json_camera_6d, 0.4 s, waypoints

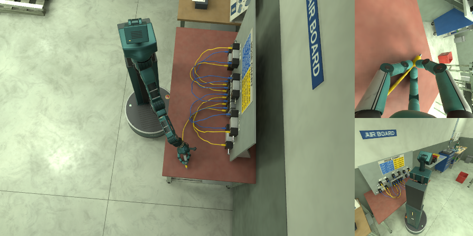R 61 332 2104, 16 91 38, -76 36 -54, 9, tips 0 -12 152, 11 7 152, -11 6 153. Base. Camera 2122, 3 -30 -95
{"arm": {"position": [0.061, 0.332, 2.104], "rotation": [0.630, 0.200, -0.750, -0.760, 0.360, -0.542], "gripper": 0.009, "thumb": [0.000, -0.012, 0.152], "index": [0.011, 0.007, 0.152], "middle": [-0.011, 0.006, 0.153]}, "base": [0.000, 0.000, 0.000]}

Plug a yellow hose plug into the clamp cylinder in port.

{"arm": {"position": [0.061, 0.333, 2.104], "rotation": [0.629, 0.197, -0.752, -0.762, 0.346, -0.547], "gripper": 0.000, "thumb": [0.000, -0.006, 0.153], "index": [0.006, 0.004, 0.152], "middle": [-0.004, 0.002, 0.152]}, "base": [0.000, 0.000, 0.000]}
